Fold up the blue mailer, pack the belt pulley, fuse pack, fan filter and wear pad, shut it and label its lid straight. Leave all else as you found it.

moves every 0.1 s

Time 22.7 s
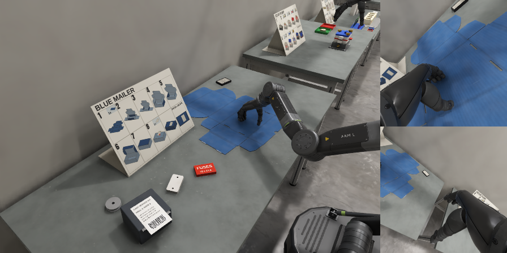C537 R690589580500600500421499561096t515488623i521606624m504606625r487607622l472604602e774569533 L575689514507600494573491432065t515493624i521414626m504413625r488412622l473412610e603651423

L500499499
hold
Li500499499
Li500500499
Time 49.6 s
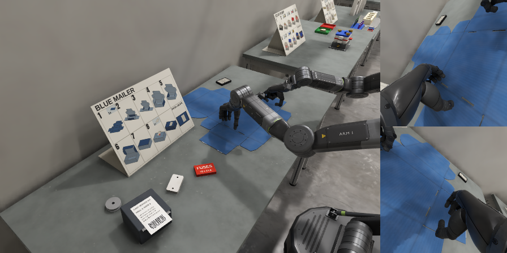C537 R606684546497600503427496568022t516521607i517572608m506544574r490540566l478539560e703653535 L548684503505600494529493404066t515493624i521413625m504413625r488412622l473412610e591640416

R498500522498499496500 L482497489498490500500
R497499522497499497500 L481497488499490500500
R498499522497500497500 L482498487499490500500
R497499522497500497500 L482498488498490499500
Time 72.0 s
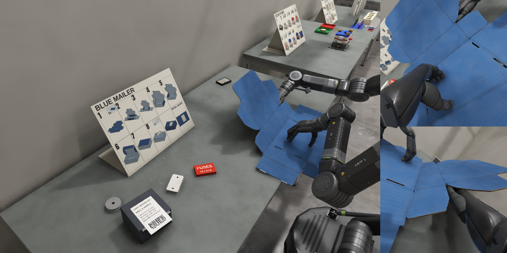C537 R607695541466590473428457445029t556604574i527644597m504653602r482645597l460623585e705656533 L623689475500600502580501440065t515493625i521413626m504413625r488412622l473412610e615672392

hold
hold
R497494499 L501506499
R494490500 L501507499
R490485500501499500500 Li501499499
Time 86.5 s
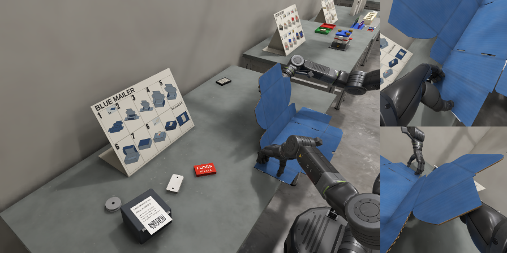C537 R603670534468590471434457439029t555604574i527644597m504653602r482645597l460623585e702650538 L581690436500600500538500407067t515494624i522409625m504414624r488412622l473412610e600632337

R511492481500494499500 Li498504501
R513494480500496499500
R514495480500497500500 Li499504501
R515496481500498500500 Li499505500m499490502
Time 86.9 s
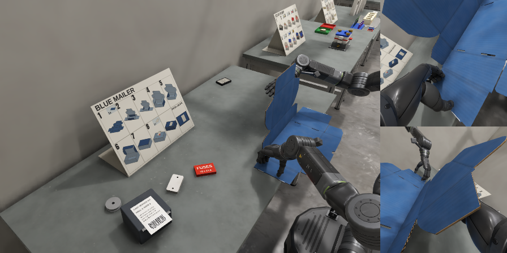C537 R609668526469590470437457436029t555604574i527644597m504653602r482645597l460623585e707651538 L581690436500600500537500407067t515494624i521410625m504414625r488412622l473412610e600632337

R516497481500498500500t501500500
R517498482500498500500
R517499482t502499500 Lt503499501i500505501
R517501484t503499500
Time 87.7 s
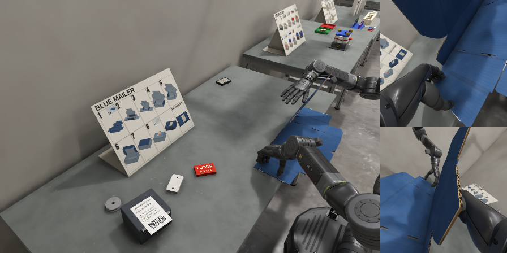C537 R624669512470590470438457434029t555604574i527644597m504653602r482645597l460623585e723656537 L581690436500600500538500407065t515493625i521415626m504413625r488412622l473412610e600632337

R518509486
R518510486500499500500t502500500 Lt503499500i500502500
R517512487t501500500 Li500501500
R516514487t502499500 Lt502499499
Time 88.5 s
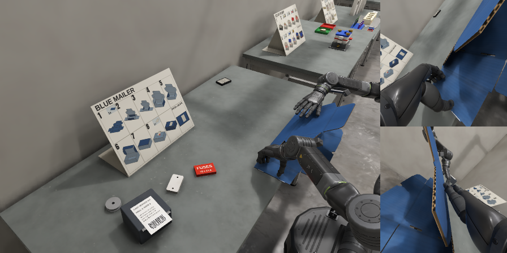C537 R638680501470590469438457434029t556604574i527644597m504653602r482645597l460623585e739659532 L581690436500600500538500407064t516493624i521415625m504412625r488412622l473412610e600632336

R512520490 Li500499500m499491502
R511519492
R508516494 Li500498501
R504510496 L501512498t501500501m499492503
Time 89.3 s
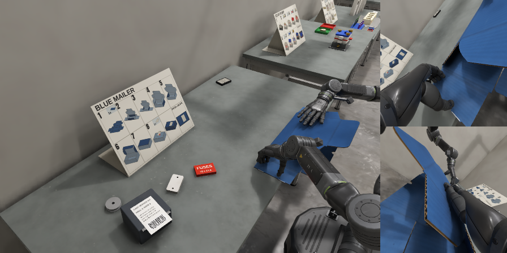C537 R642687498470590469438457434029t555604574i527644597m504653602r482645597l460623585e745661529 L581690436500600500537500407065t515493625i521413626m504412626r488412622l473412610e600632337

Lt501501500
Li500499499
Rt503498501
hold
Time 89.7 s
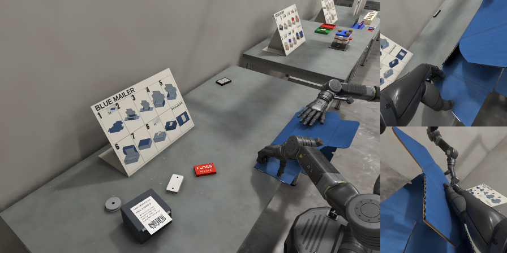C537 R642687498470590469438457434030t556604574i527644597m504653602r482645597l460623585e745661529 L581690436500600500537500407066t515493624i521412625m504412625r488412622l473412610e600632337

L501513498i500501500m500492501
R499501501t504498502
R498500501t501499502
R496495503t503498501 Lm500492502
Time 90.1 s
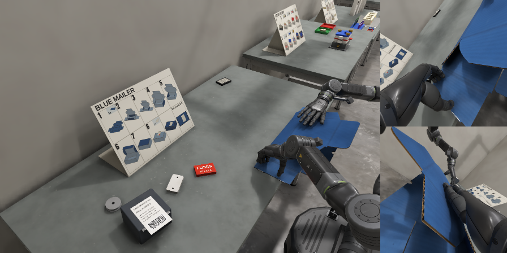C537 R642687498470590469438457434030t557603575i527644597m504653602r482645597l460623585e745661529 L581690436500600500538500407066t515493624i521413625m504412625r488412622l473412610e600632337

R492488506t502499501
R487481510500500500500 Lt500501500
R483477513t502499501 Lm500493502
R481476515t500500501
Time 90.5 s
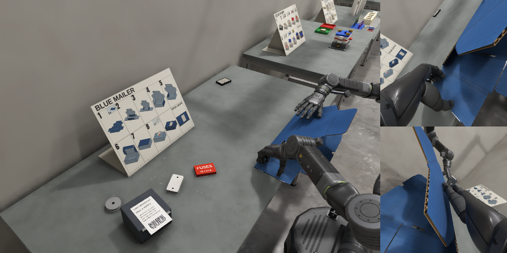C537 R637679502470590469438457434031t559602575i527644597m504653602r482645597l460623585e740660532 L581690436500600500538500407066t515493624i521413625m504413625r488412622l473412610e600632337

R480478516 Lt500501500
R479479518
R477480519t499501500
R476483520t498501500
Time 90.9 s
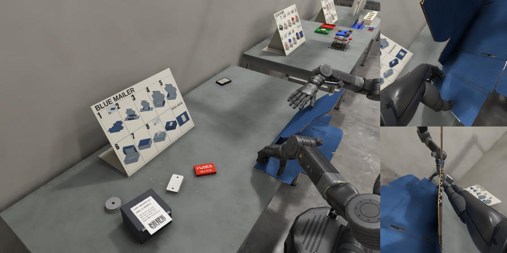C537 R629671509470590469438457434030t557603575i527644597m504653602r482645597l460623585e731657535 L581690436500600500538500407066t515494624i521413625m504413625r488412622l473412610e600632337

R476486521
R476491522t498501499 Li500500501
R476495523500501500500
R476498525t501500499
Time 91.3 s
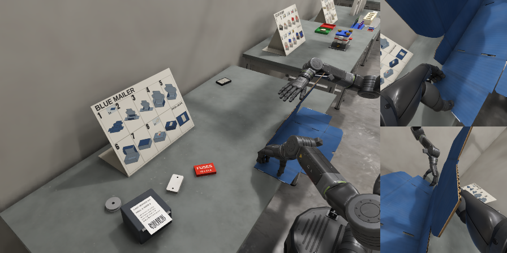C537 R620668518470590469438457435029t555604574i527644597m504653602r482645597l460623585e720655538 L581690436500600500538500407066t515493624i521413626m504413625r488412622l473412610e600632337

R477499526500502500500t501500500 Lm501492502
R477500527501502500500
R478500526501503500500
R479501526500503500500
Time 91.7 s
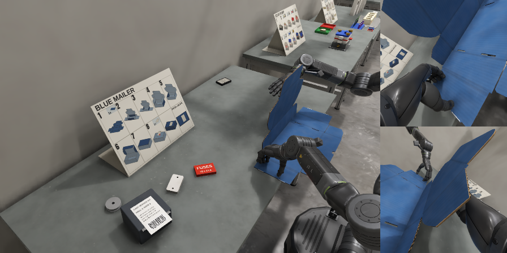C537 R611667528470590470436457436029t556604574i527644597m504653602r482645597l460623585e711652539 L581690436500600501538501407066t515494624i521413626m504413625r488412622l473412610e600632337

R481504526500503500500t501500500 Li500500499
R482508526500504501500
R483512524500505501500 Li499500499
R487512519499504501500t497501500
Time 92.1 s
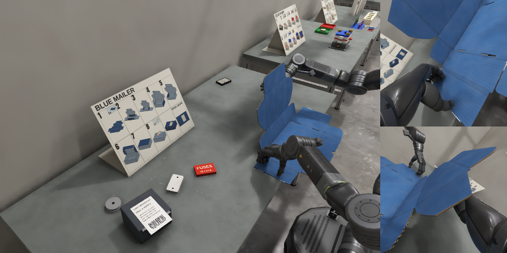C537 R605671538467590471433456440030t557603574i527644597m504653602r482645597l460623585e704649538 L581690436500600500538500407066t516494624i521413625m504413625r488412622l473412610e600632337

R490509514500503500500t496501500 Lm500492502
R494505508t497501500 Lt499501500
Rt501499500 Li501500500
Rt502499500 Lt499500501
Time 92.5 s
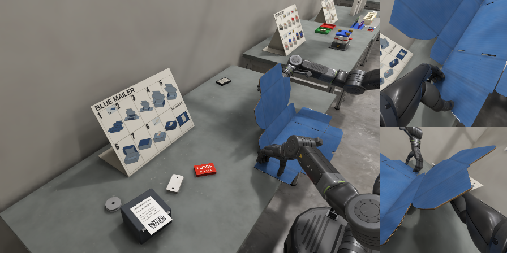C537 R603673541467590471432456441029t554604574i527644597m504653602r482645597l460623585e701649538 L581690436500600500538500407066t515494624i521413625m504413625r488412622l473412610e600632337

hold
hold
Lm500492502
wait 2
Lt498501499
L501512497
R498501501
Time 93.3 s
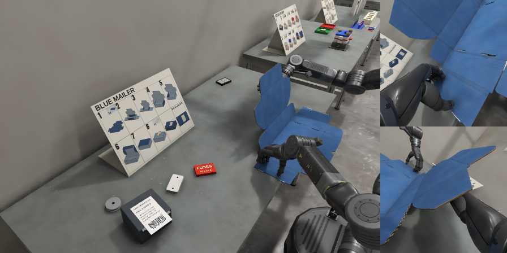C537 R603673541467590472432456441029t555604574i527644597m504653602r482645597l460623585e701649538 L581690436500600500538500407066t515494624i521413625m504413625r488412622l473412610e600632337

R497501501
hold
hold
hold
R504501509 L501506498t498500500
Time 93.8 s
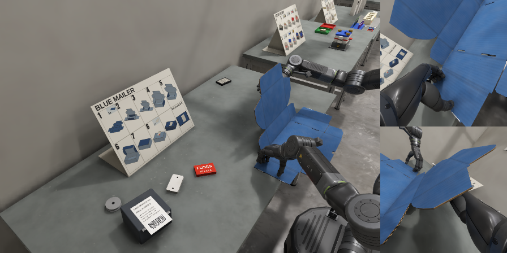C537 R602673541467590472432456441029t555604574i527644597m504653602r482645597l460623585e700649538 L581690436500600500538500407066t515494624i521413625m504413625r488412622l473412610e600632337

R510501518 L501500499497501498500
R518500530 L501493502498502498500t499500500
R523499535 L501487505498503498500t501500500
R526500538 L502487507499504498500m500501499
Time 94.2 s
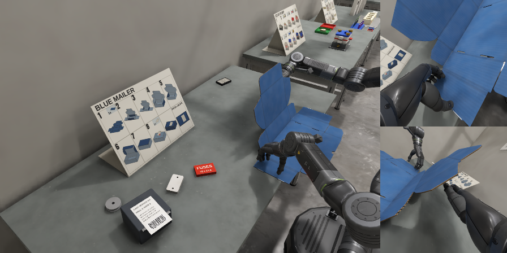C537 R610673553467590472432456441029t555604574i527644597m504653602r482645597l460623585e703646540 L581686437502600498535497406070t514494624i521413625m504405627r488412622l473412610e599631337

R525501535 L505492507500506499500m500506498
R522501531 L508497508500508500500m500507498
R520501527 L510498511500508500500
R517502523500501499500 L512499514500508500500
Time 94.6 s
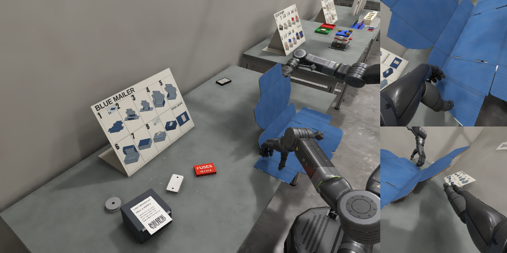C537 R618674565466590471432456441029t555604574i527644597m504653602r482645597l460623585e704642543 L584685441503600498525497403066t514494624i521413625m504412625r488412622l473412610e598633340

R514502519 L513499516500508500500
R514503512 L514498518500508500500
R515503505500501500500e515501504 L515499519500508500500
R521505497500502500500e529511502 L517499521500508500500
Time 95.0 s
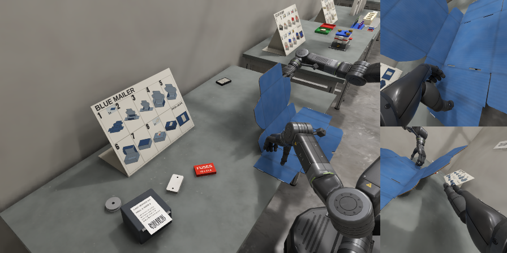C537 R624675570467590472431456443029t555604574i527644597m504653602r482645597l460623585e706640545 L590685448502600497514497401066t514494624i521413625m504413625r488412622l473412610e596639347

R527506490500502501500e539517498 L517499522500508500500
R534508484499502501500e546521495 L518498523500508500500
R537508481499502501500e551518493 L518498522500508500500
R539509477499502501500 L518499522500508500500
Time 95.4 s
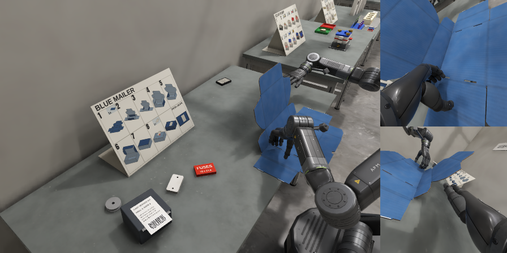C537 R637679563465589473429455445029t555604574i527644597m504653602r482645597l460623585e724648543 L597685457502600497503497400066t514494624i521413625m504413625r488412622l473412610e594644356

R539508475499502501500 L518499522500508500500
R536508474499502501500 L518500521500508500500
R534508475 L517499521500509500500
R530507475499501501500 L516499519500508500500
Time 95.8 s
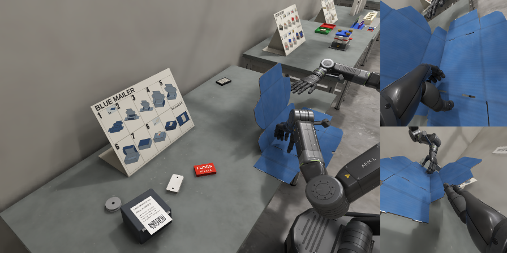C537 R651682553463589473429454447029t555604574i527644597m504653602r482645597l460623585e744651538 L604685466502600496491496400066t514494624i521413625m504413625r488412622l473412610e593649367

R528508475498501501500 L515500518500508500500
R526507474 L514504517500508500500
R525506474499501501500e534495487 L512507516501508500500
R524506472e534493486 L509508513501507500500
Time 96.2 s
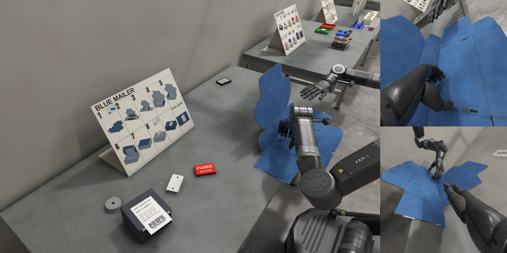C537 R662685543461588473428452449029t555604574i527644597m504653602r482645597l460623585e759651532 L609687473501600496480497402066t514494624i521413625m504413625r488412622l473412610e593652375

R524506469499501501500e533493484 L507506509500505500500
R522505468 L503503504
R521505467499500501500
R520505466499501502500
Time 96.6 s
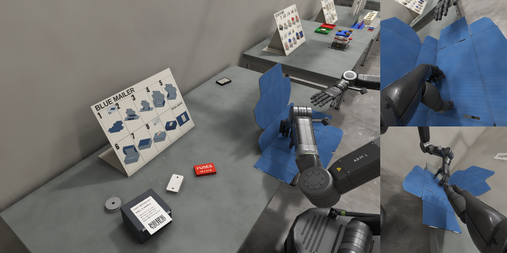C537 R671687530460587472429451450029t555604574i527644597m504653602r482645597l460623585e772648525 L611688475501600496477496403066t514494624i521413625m504413625r488412622l473412610e593653378

R520506465
R519506463499501501500
R518505464e522494478
R517505464498500501500e521495477
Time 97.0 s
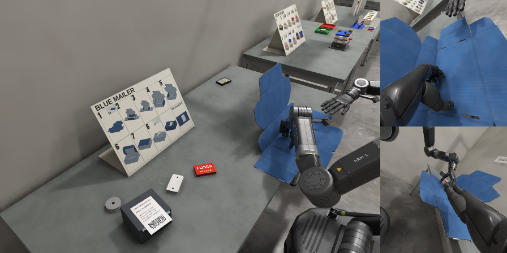C537 R677689518458586472429449452029t555604574i527644597m504653602r482645597l460623585e782646515 L611688475501600496477496403066t514494624i521413625m504413625r488412622l473412610e593653378

R516506465499500501500e519496475
R514507465499501501500e517498474
R513507465499501501500e516497473
R512508465499501501500e514498474
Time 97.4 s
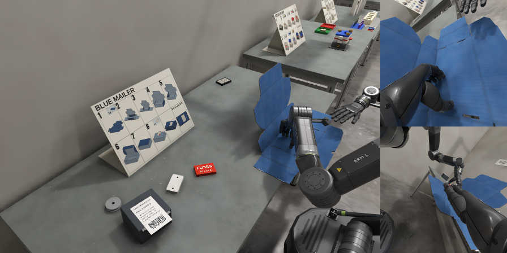C537 R684693502456585471429447453029t555604574i527644597m504653602r482645597l460623585e789645505 L611688475501600496477496403066t514494624i521413625m504413625r488412622l473412610e593653378

R511508466499501501500
R509509467
R508509468499500501500
R506511470499500501500
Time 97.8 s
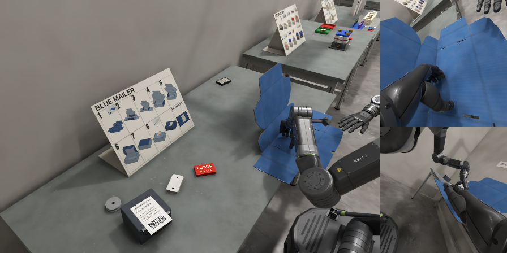C537 R688696489454584471430445454029t555604574i527644597m504653602r482645597l460623585e793644495 L611688475501600496477496403066t514494624i521413625m504413625r488412622l473412610e593653378

R505512470498501502500
R503516469498501502500
R501520468498500503500
R499524469498500503500
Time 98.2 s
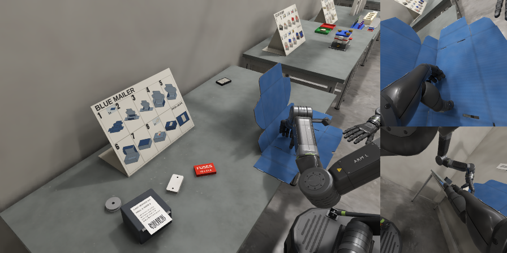C537 R689703476451581469431442456029t555604574i527644597m504653602r482645597l460623585e794647484 L611688475501600496477496403066t514494624i521413625m504413625r488412622l473412610e593653378

R496526472498500503500
R492529475498500502500
R487530479498499502500
R484526484
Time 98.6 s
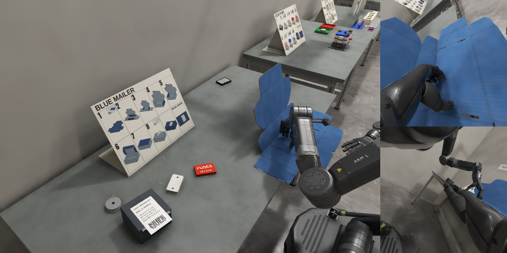C537 R686714467448579467433439458029t555604574i527644597m504653602r482645597l460623585e789654475 L611688475501600496477496403066t514494624i521413625m504413625r488412622l473412610e593653378

R481519489499500501500
R476510494
R470503499500501500500
R469499503500502500500e483515509
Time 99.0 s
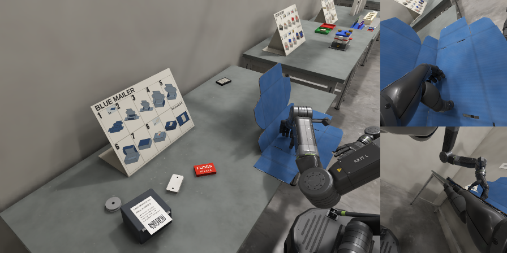C537 R675719464447578467434438459029t555604574i527644597m504653602r482645597l460623585e782662474 L611688475501600496477496403066t514494624i521413625m504413625r488412622l473412610e593653378

R475498504e485512509
R486499503
hold
hold
hold
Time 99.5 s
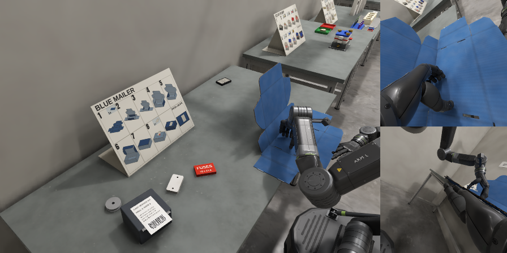C537 R670719465447578467433438459029t555604574i527644597m504653602r482645597l460623585e778665476 L611688475501600496477496403066t514494624i521413625m504413625r488412622l473412610e593653378

R499499500
hold
L498500501
L498501501
hold
L499500500
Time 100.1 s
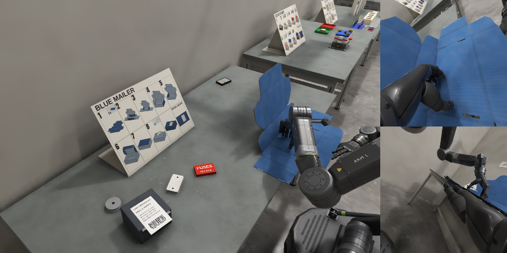C537 R670718465447578467433438459029t555604574i527644597m504653602r482645597l460623585e778665476 L610688475501600496478496403066t514494624i521413625m504413625r488412622l473412610e593653378

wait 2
L499501501
L499504501
L500506500
L500507500
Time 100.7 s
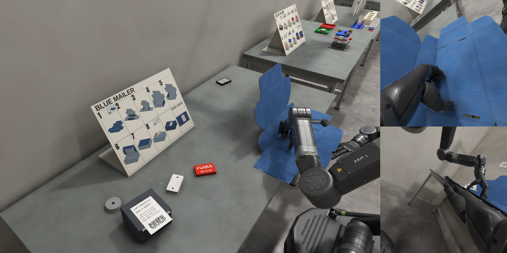C537 R670718465447578467433438459029t555604574i527644597m504653602r482645597l460623585e778665476 L610689475501600496478497403066t514494624i521413625m504413625r488412622l473412610e594653378

L500509499
L500510499
L499511499i500499501m500499501
R499500501 L499512498
